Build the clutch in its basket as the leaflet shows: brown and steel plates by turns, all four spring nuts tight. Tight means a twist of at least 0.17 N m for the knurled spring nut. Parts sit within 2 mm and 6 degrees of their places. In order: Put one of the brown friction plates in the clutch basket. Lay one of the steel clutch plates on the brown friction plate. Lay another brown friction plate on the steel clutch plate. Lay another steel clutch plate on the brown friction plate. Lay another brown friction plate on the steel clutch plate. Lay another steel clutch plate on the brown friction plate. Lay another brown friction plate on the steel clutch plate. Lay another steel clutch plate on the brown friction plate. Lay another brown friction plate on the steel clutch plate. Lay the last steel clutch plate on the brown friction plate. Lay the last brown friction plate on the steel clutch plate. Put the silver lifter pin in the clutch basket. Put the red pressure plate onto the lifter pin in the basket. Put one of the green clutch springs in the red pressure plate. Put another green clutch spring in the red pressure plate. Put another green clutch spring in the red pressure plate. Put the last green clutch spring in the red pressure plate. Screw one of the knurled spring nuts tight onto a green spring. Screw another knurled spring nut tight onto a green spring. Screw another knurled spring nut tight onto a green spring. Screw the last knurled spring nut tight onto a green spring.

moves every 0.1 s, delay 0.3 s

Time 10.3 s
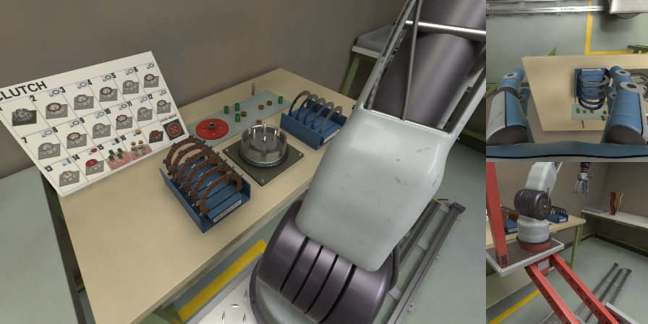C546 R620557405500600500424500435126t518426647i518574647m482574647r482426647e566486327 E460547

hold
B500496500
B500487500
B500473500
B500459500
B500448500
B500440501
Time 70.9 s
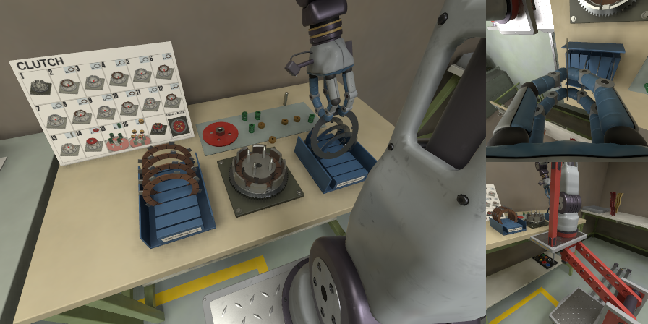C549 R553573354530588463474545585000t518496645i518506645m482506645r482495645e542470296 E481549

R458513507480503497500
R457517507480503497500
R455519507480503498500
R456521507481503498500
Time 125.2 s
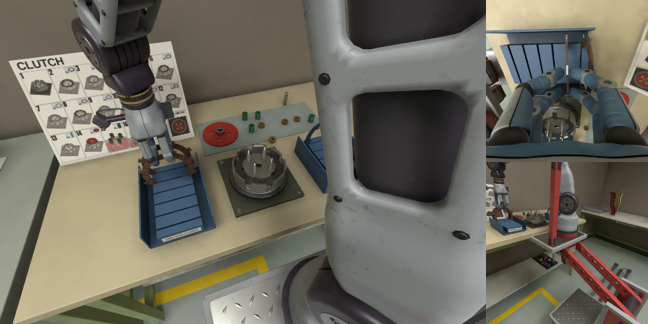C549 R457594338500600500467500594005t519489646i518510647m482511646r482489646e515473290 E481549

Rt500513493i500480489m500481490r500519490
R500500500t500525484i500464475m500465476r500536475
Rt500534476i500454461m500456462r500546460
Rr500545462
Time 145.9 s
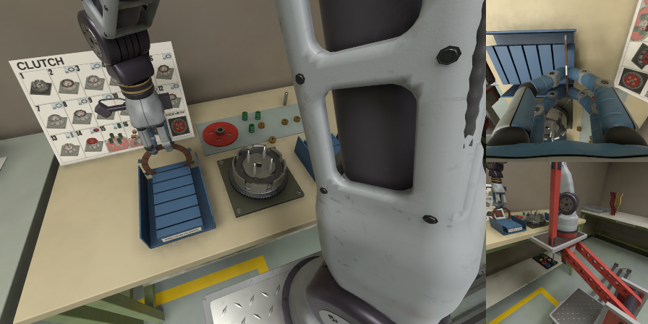C549 R454594346499600500467500594000t519494645i518506646m482507646r482494646e512476295 E481549

R500492499t500530478
R500482499
R501470499498501500500
R502462500495501499500
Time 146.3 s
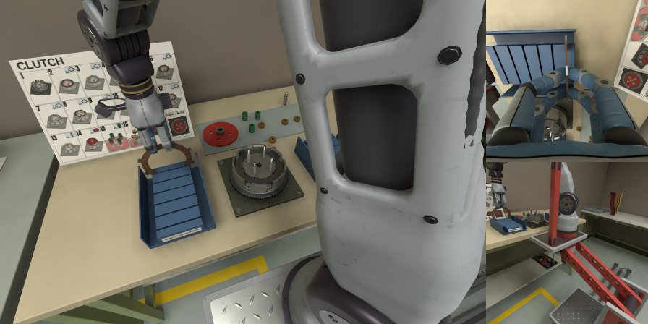C549 R454593346499600500467500594000t519495645i518506646m482506645r482494646e512476295 E481549

R505459502490502498500
R510464505486504498500
R521476508482505498500
R529489509481505497500
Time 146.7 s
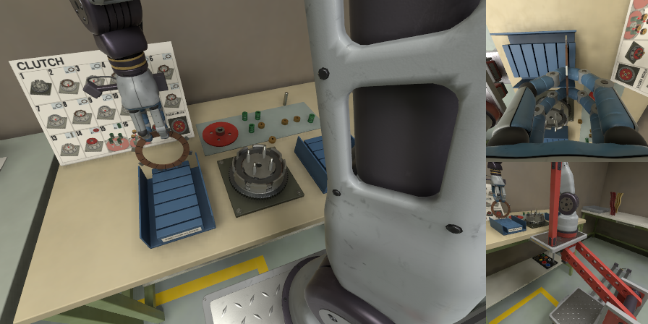C549 R455579346501600494468506595000t519494645i518506646m482506645r482494646e516473292 E481549

R535498510480505497500
R536500509480505497500
R538501511480506497500
R538501511480506497500
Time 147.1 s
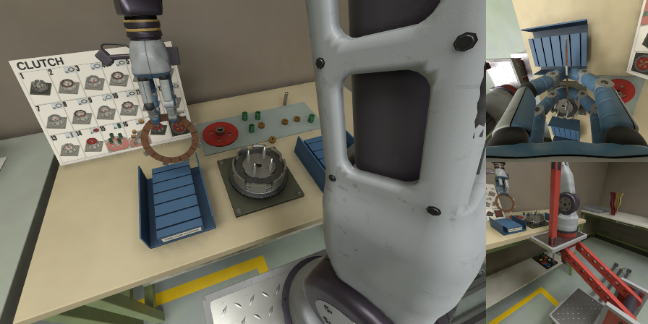C549 R466572348502595469476531592000t519494645i518506646m482506645r482494646e518475300 E481549

R539502511480505497500
R540505511480505497500
R542511511480505497500
R544516511480505496500
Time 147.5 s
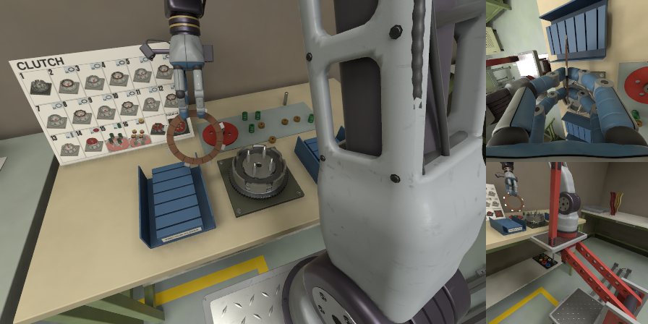C549 R479572351502585447483553583000t519494645i518506646m482506645r482494646e519478308 E481549

R546520511480505496500
R547521512481505497500
R545523511481505498500
R540525509481505497500
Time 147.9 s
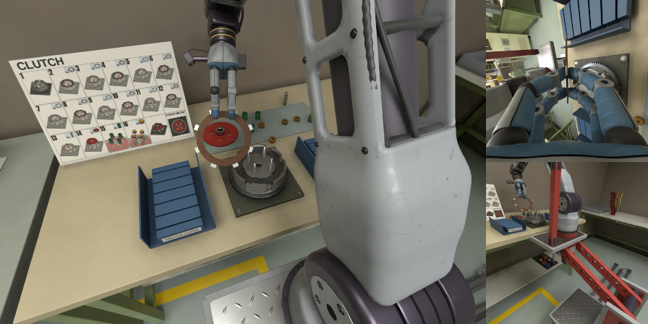C549 R496576355501567425492574566000t519495645i518506646m482506645r482494646e523486323 E481549

R531529507483504497500
R521531505486503498500
R510528503491502499500
R503522501494501499500
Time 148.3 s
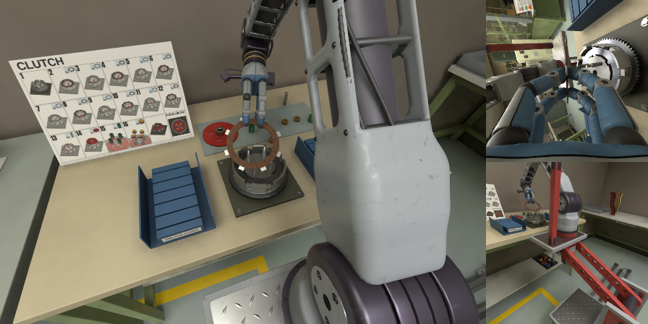C549 R514586359496542410499591542000t519495645i518506646m482506645r482494646e530501343 E481549

R499512500
R499506500
hold
hold
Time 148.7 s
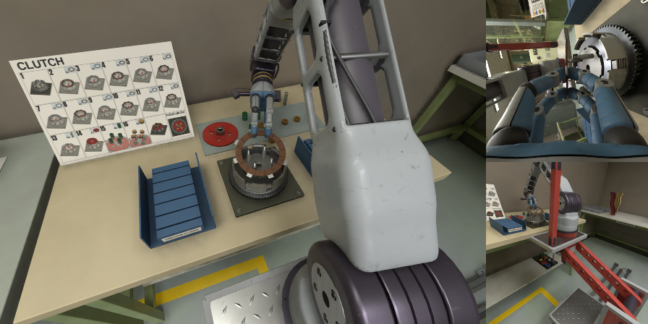C549 R517595360495533406501594533000t519495645i518506646m482506645r482494646e531510350 E481549

hold
R500503500
R500507500
R500511500
R500513500
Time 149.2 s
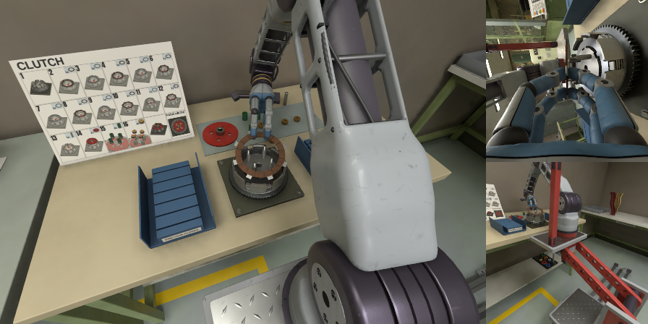C549 R517596360495533406501594533000t519495645i518506646m482506645r482494646e531511351 E481549

R501512500499501499500
R501509500t499524485i500464474m500464474r500536474
R501505500500500500500t500508496i500486493m500486493r500514493
Rt500499500i500499500m500499500r500501500
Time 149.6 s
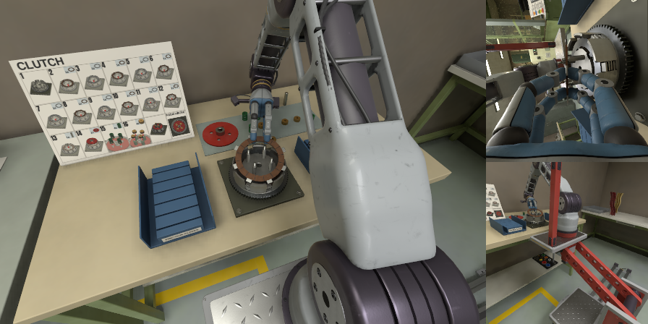C549 R517601360495533406502594533000t519495645i518506646m482506645r482494646e531513353 E481549

Ri500501500m500501500r500499500
hold
Rt500500499i500500499m500500499r500500499
Ri500500499
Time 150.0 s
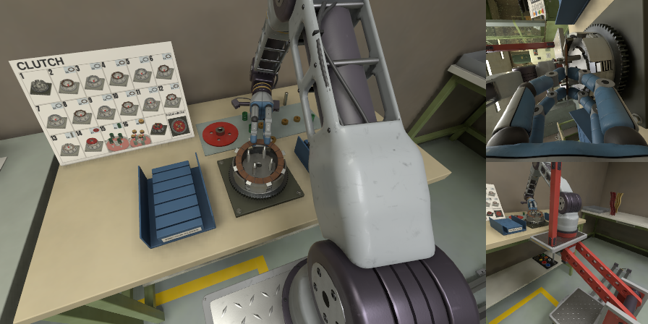C549 R517602360495533406502594533000t519492646i518508646m482508646r482492647e531514353 E481549

hold
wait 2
R500499503501500500500i500499500
R500497507503500500500
R501495511505500500500
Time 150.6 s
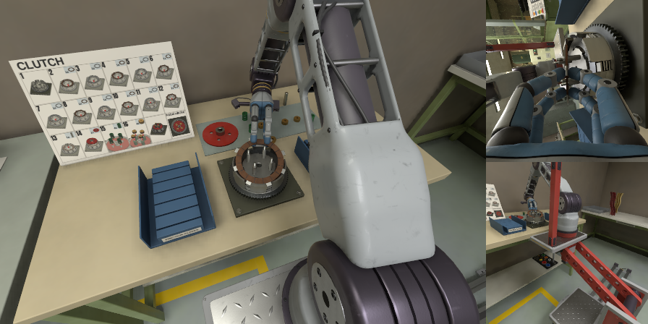C549 R517602360495533406502594533002t519491645i518509646m482509646r482492646e531514353 E481549

R502494515507500500500t500499500i500501500m500500499r500499499
R503491520509501500500t500494501i500507500m500506500r500493500
R505488526510501502500t500489502i500511501m500511501r500488501
R510486534513502504500t500488501i500511500m500512501r500488501
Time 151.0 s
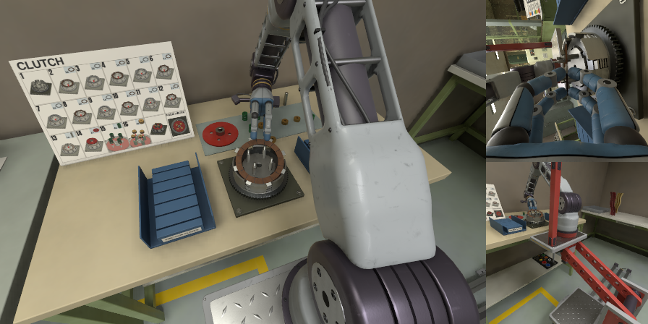C549 R517600364495539408502592539002t519491645i518509646m482509645r482492646e532513352 E481549

R514488542516503506500t500492501i500508501
R518490546518503507500i500504500
R519495548519503508500r500498500
R520497548522504510500
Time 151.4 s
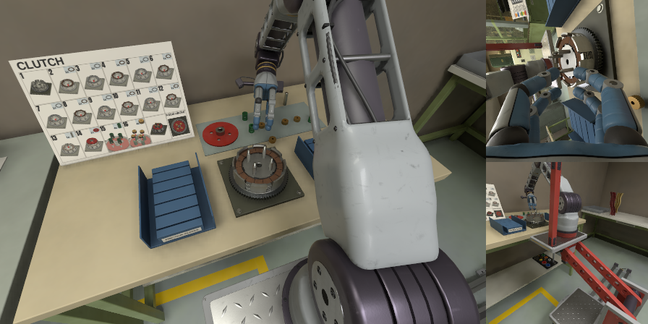C549 R520596375491552415500586552023t519480646i518519646m482519646r482481646e534511351 E481549

R520497547525504511500
R520498545527505512500
R520501544527505512500
R520505544525505512500
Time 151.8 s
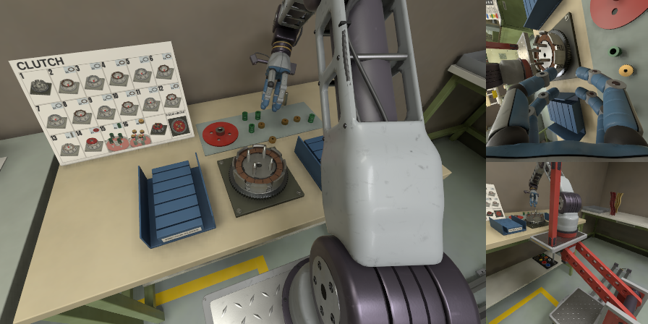C549 R528594398477574436492564577028t519478647i518522646m482522646r482478646e544510351 E481549

R519509544522504511500
R518511545519503509500
R518512546517503509500
R519512545517503509500
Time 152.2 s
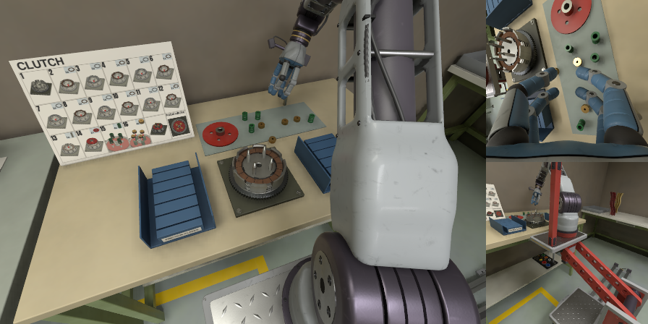C549 R534596414463585462490537593028t519478647i518522646m482522646r482478646e550508350 E481549

R519513542516503508500
R514511534514503506500
R510509525510502505500
R505505514506501503500
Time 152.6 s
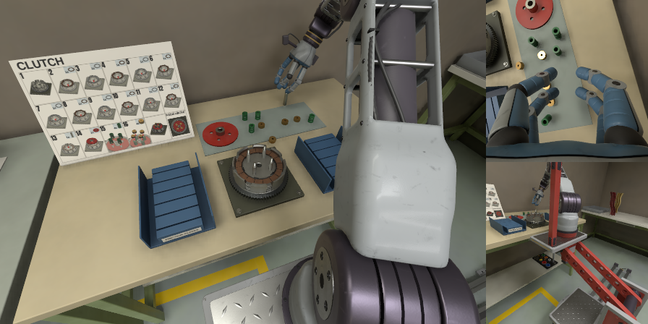C549 R542601435450586487490510599028t519478647i518522646m482522646r482478646e560517355 E481549

hold
hold
hold
hold
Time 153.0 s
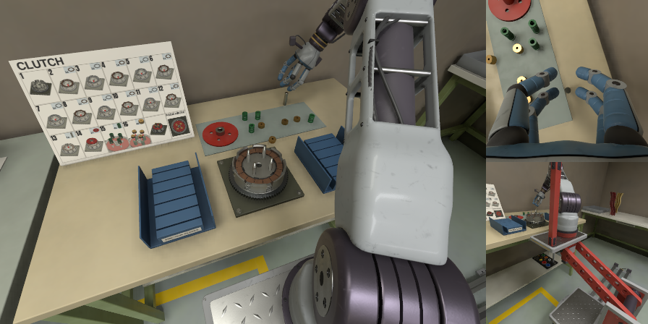C549 R545603442446584495492500600028t519478647i518522646m482522646r482478646e562521357 E481549

R498505500500501500500
R497510500
R497516499
R498519499500500501500
R499518500
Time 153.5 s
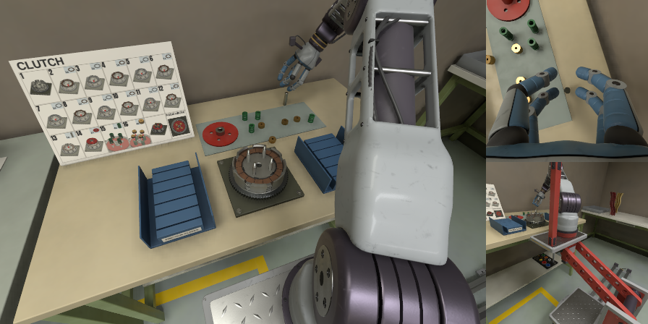C549 R545604442446584496493500600028t519478647i518522646m482522646r482478646e562521357 E481549

R500514500
hold
R500503499
hold
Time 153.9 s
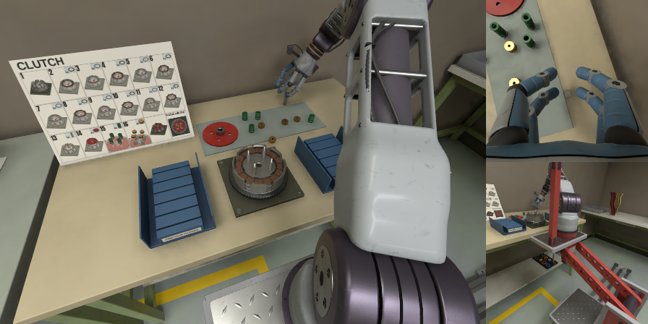C549 R544611442445583496493500600028t519478647i518522646m482522646r482478646e562524358 E481549

R500500500t500504500i500497500m500498500r500503500
Rt500505500i500495500m500496500r500505500
Rt500505500
Rt500505500i500495500m500496500r500505500
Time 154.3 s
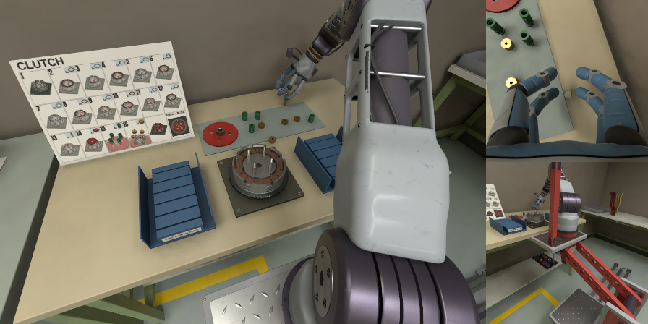C549 R544612442445584496493500600028t519478647i518522646m482522646r482478646e562524358 E481549

Rt500505500i500495500m500496500r500505500
Rt500505500i500495500m500496500
Rt500505500i500495500m500496500r500505500
Rt500505500i500495500m500496500r500505500
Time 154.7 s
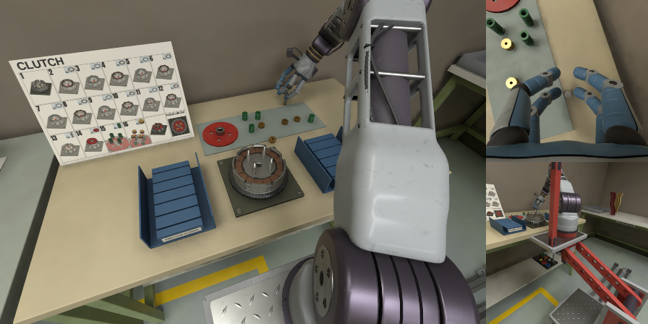C549 R544612442445584496493500600017t519484647i518517646m482518646r482483646e562524358 E481549

Rt500505500i500495500m500496500r500505500
Rt500505500i500495500m500501500r500499500
Rt500504500i500495500
Rt500503498i500496498m500494498r500507497
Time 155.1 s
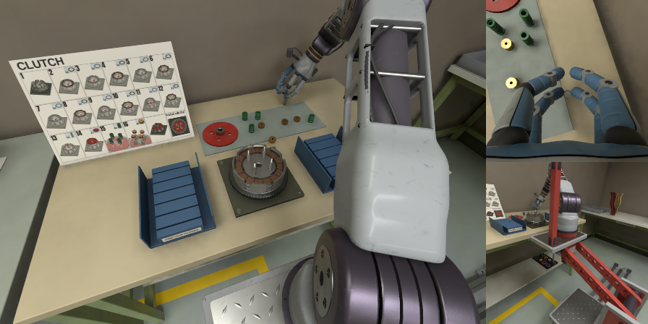C549 R544612442445584496493500600005t519490647i518511647m482514646r482487647e562524358 E481549

Rt500513492i500480489m500477490r500524489
Rt500525484i500465475m500462477r500539476
Rt500532476i500456462m500453464r500547462
Rm500460468r500540467
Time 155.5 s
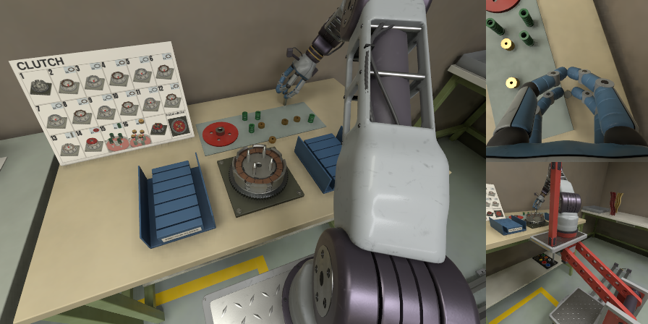C549 R544612442445584496493500600000t519494647i518508647m482515646r482487647e562524358 E481549

hold
hold
hold
hold
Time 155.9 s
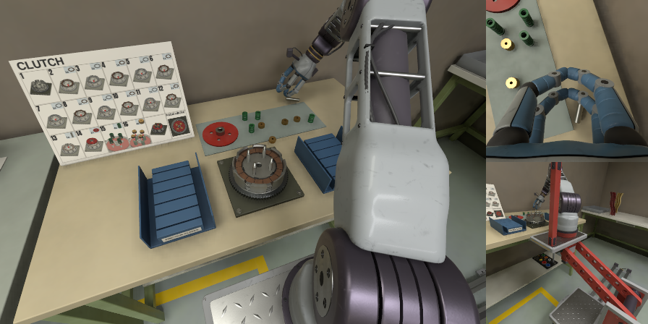C549 R544612442445584496493500600000t519497644i518506645m482506643r482497643e562524358 E481549

Rt499529479i500458465m500462470r500537469
Rt499516489i500472481m500475484r500524484
Rt500495499i500498497m500499499r500498499
Rt500482502i500515501m500515503r500482503
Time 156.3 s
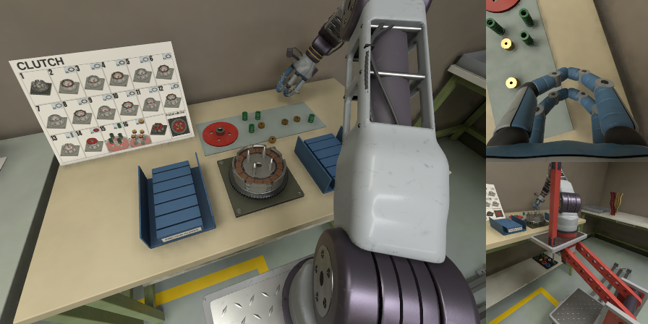C549 R544612442445584496493500600000t519497644i518506645m482506643r482497643e562524358 E481549

Rt500483502i500517502m500516503r500482503
Rm500514503
hold
hold
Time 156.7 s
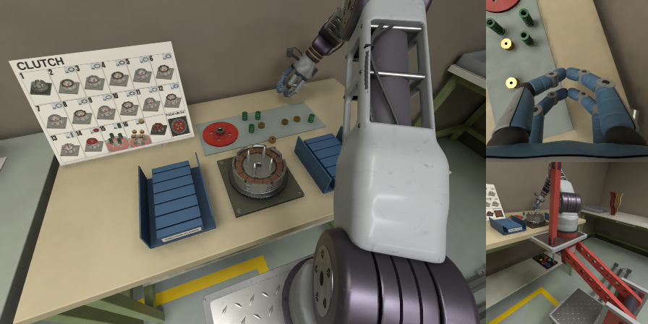C549 R544612442445584496493500600000t519491644i518507644m482508644r482493644e562524358 E481549

R500499500
R500495500
R500490501
R501484501
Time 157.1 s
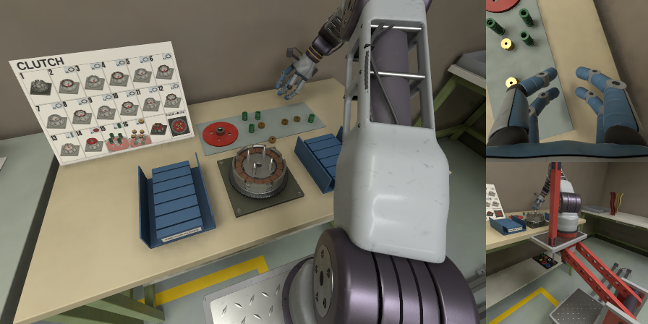C549 R544612442445584496493500600028t518478646i518522646m482522647r482478646e562524358 E481549

R501482501
R501484500
R500490500
R500494500
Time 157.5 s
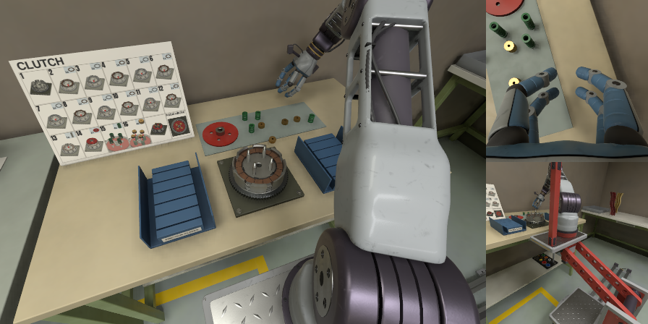C549 R544608442445584496493500600028t518478646i518522647m482522647r482478646e562522357 E481549

hold
hold
hold
hold
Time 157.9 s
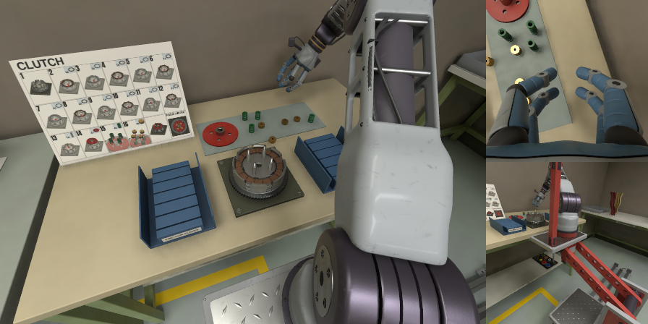C549 R544604442445584496493500600028t518478646i518522647m482522647r482478646e562521357 E481549

hold
hold
hold
R508491495500496498500t500497500i500503500m500503500r500496500
